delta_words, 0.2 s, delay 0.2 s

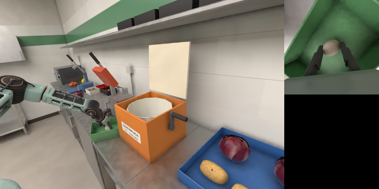R -294 538 824, 17 90 40, 90 3 -44, 43. Camera 562, -3 35 94, 100 10 0

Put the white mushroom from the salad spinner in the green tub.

R down 2 near 1 open 14
